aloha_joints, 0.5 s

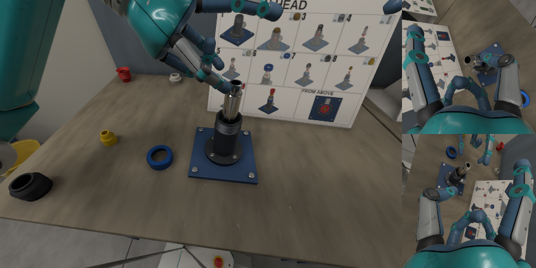R joints 71 74 -67 135 90 -40 91, 363 -112 285, 18 69 -71, 97 -25 0, 56, tips 0 -35 123, 87 0 115, 0 34 123, 17 0 79. L joints 21 18 -22 130 -127 91 -105, 361 52 204, 21 -71 -68, -96 -29 1, 56, tips 0 35 123, 88 0 115, 0 -35 123, 17 0 79. Torso joints 490. Base. Head 16 48. Camera 152 21 302, 64 18 -74, 27 -96 0
[0.371, 0.313, -0.382, 2.266, -2.211, 1.589, -1.832, 0.45, 0.000, 0.035, 0.123, 0.088, 0.000, 0.115, 0.000, -0.035, 0.123, 0.017, 0.000, 0.079, 1.233, 1.290, -1.172, 2.359, 1.566, -0.700, 1.596, 0.44, 0.000, -0.035, 0.123, 0.087, 0.000, 0.115, 0.000, 0.034, 0.123, 0.017, 0.000, 0.079, 0.490, 0.000, 0.000, 0.000, 0.278, 0.837]

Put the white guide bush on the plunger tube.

[0.331, 0.428, -0.122, 2.249, -2.101, 1.577, -1.873, 0.45, 0.000, 0.036, 0.123, 0.088, 0.000, 0.115, 0.000, -0.035, 0.123, 0.017, 0.000, 0.080, 1.233, 1.290, -1.172, 2.359, 1.566, -0.699, 1.596, 0.44, 0.000, -0.035, 0.122, 0.087, 0.000, 0.115, 0.000, 0.034, 0.123, 0.017, 0.000, 0.080, 0.491, 0.000, 0.000, 0.000, 0.278, 0.837]
